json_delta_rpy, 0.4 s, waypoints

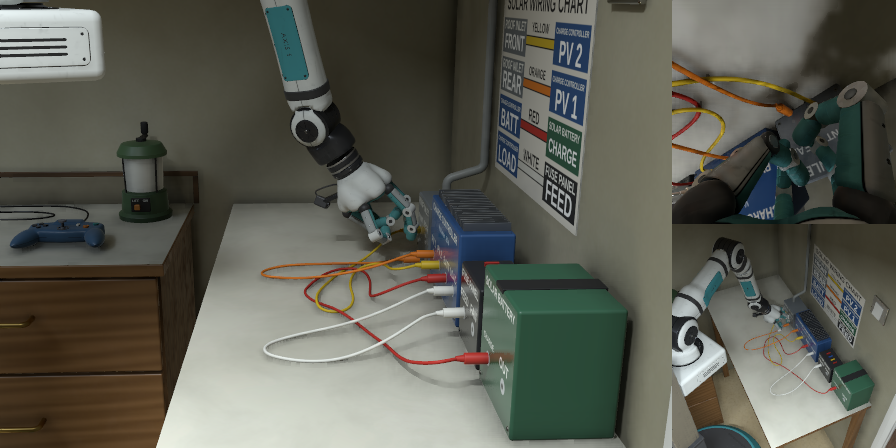R 684 72 48, 52 -24 -82, 74 -35 57, 38, tips 0 28 100, 26 -8 108, 16 22 147, -16 21 147, -25 -8 109. Base. Camera -27 -1052 456, 45 85 -28, 89 -46 0

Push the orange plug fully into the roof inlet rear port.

{"arm": {"position": {"x": -38.9, "y": 18.3, "z": 62.4}, "thumb": {"thumb_x": 0.0, "thumb_y": 0.1, "thumb_z": -0.1}, "index": {"index_x": 0.1, "index_y": 0.0, "index_z": 0.1}, "middle": {"middle_x": -0.2, "middle_y": 0.0, "middle_z": 0.0}, "ring": {"ring_x": -0.3, "ring_y": -0.6, "ring_z": 0.1}, "little": {"little_x": 0.7, "little_y": 0.3, "little_z": 0.0}}, "base": {"forward": 0.2, "left": -0.1, "turn_left": 0.0}}
